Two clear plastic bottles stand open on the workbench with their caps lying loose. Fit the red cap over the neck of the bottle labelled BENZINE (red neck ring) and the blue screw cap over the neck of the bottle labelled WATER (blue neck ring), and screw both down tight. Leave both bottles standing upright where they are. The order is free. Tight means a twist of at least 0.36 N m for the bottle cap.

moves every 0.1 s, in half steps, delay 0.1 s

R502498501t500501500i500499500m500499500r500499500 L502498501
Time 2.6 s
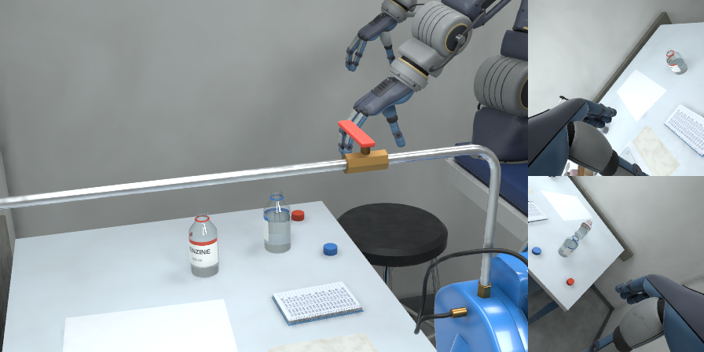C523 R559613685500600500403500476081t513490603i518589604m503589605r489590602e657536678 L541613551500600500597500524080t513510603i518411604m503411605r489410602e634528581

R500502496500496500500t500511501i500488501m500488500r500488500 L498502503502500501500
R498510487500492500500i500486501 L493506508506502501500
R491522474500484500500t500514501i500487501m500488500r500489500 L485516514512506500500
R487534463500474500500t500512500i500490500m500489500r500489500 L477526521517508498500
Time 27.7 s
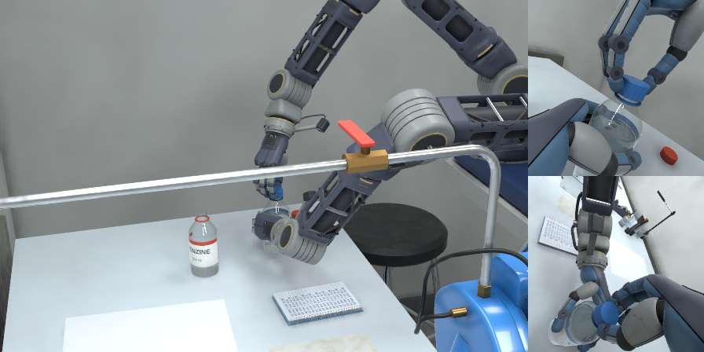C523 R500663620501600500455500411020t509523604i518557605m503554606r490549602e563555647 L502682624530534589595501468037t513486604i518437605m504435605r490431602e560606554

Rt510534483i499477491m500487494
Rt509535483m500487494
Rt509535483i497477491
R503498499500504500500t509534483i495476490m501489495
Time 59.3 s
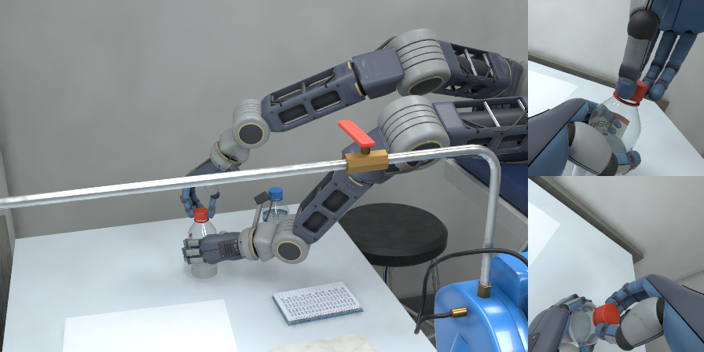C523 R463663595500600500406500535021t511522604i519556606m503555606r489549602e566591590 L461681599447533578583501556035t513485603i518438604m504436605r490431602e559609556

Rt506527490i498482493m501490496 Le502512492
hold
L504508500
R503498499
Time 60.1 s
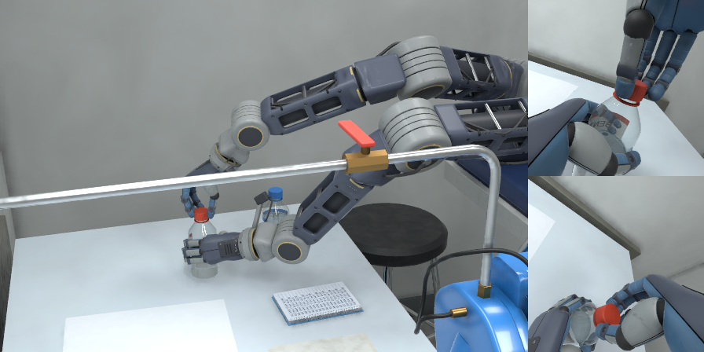C523 R463663595500600501406500535021t512522604i515556605m503555606r489549602e567591589 L461681599447533578583501555035t513485603i518438604m504436605r490431602e559610554

R502498501500504500500
R501498498500510500500i493476489 L505508503
R501498498499516502500
R501498498499518502500i492476489
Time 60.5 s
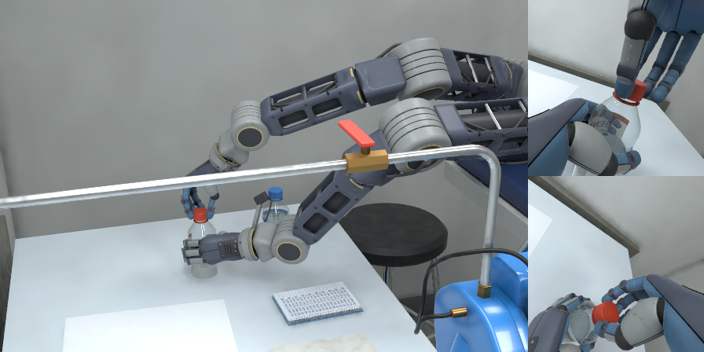C523 R463663595500600501408500540020t513522604i524554605m504555605r489549602e567594588 L461681599447533578583501556035t514485603i518438604m504436605r490431602e559610554

R503496499500518500500
R502498501500518500500t509536482i496476489
R502498501500518500500i499476490
R503496502500520500500
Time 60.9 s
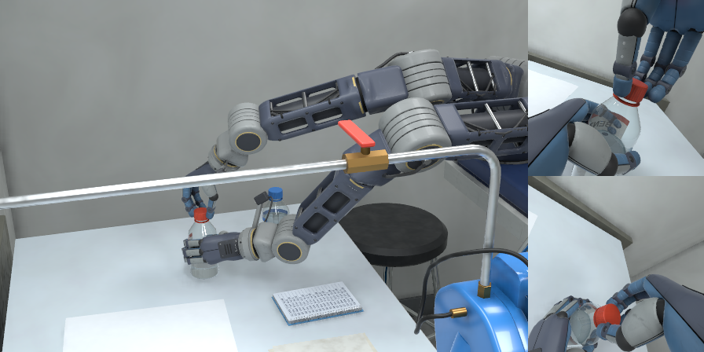C523 R463663595500600500415500552021t510522604i516556605m504556605r489549602e566598587 L461681599447533578583501555035t513485603i518438604m504436605r490431602e559610554

R503498502500520500500
R502498501500518500500
R502498501500518500500t511536482i496476489m500486494
R502498501500520500500
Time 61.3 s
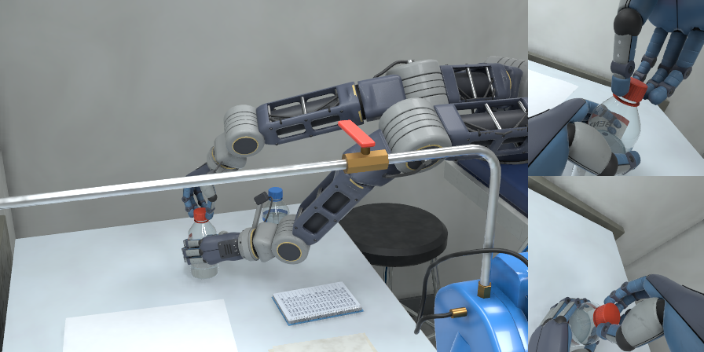C523 R464663595500600501423499563020t510523604i521555605m504556605r489549602e565602587 L461681599447533578583501555035t513485603i518438604m504436605r490431602e560610554

R502498501500520500500
R503498502500520500500
R503496502500516500500t513536482i500476490
hold
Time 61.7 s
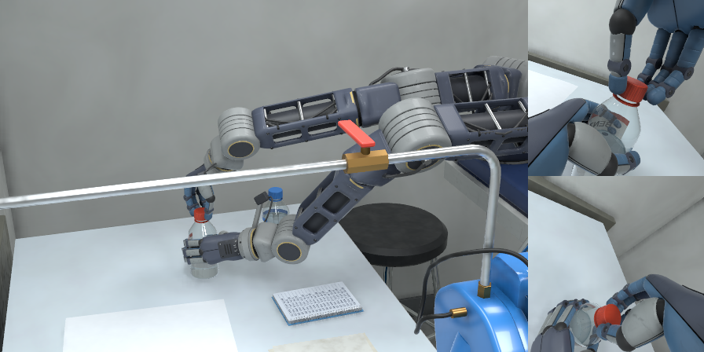C523 R463663595500600501431499573021t510522604i517556605m503556605r489549602e564605588 L461681599448533578583501555035t513485603i518438604m504436605r490431602e560610554

hold
hold
hold
Li499518496r501508499
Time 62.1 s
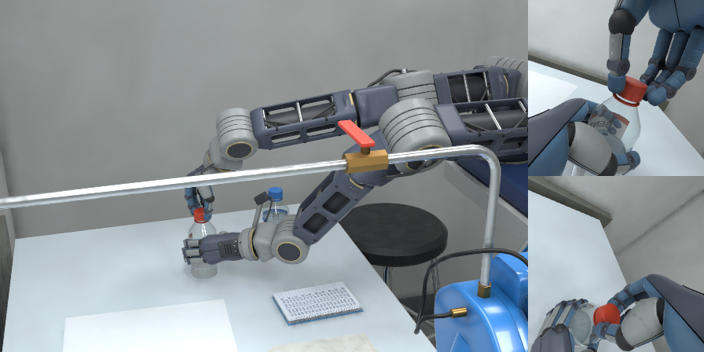C523 R463663595500600501433499574021t512522604i515556605m504555605r489549602e563605589 L461681599448533578583501555035t513485603i518438604m504436605r490431602e560610554

hold
hold
R502498501500508500500
R502498501500514500500
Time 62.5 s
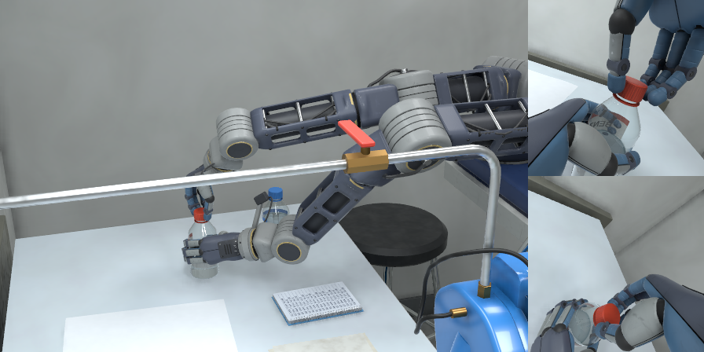C523 R463663595500600501434499575021t512522604i515556605m504555605r489549602e563606589 L461681599448533579583501555035t513485603i518438604m504436605r491431602e560610554

R503496502500516500500
R503496502500516500500
R502498501498516499500
R502498501498516499500
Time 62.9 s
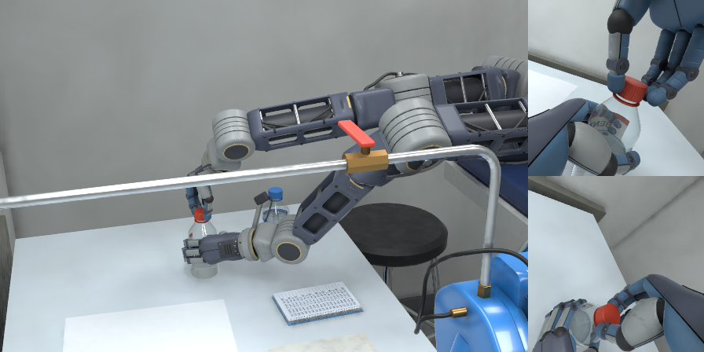C523 R463663595500600501442499581021t510522604i515556605m504556605r489549602e560608592 L461681599448533579584501555035t513485603i518438604m504436605r491431602e560610554

R503496502500510500500
hold
hold
hold
